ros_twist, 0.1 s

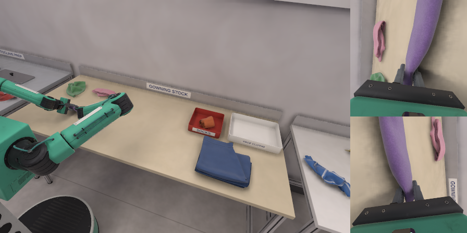R 642 -75 28, 74 13 -65, 66 -3 75, 22. L 652 137 29, 74 -18 -65, -65 1 -76, 22. Base. Camera -236 -860 901, 76 18 -62, 29 -96 7

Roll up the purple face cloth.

right_twist: {linear: {x: 0.034, y: 0.003, z: 0.032}, angular: {x: 0.00, y: 0.00, z: 0.00}}
right_gripper: {position: 0.039}
left_twist: {linear: {x: 0.033, y: 0.004, z: 0.024}, angular: {x: 0.00, y: 0.00, z: 0.00}}
left_gripper: {position: 0.039}
cmd_vel: {linear: {x: 0.000, y: 0.000}, angular: {z: 0.00}}
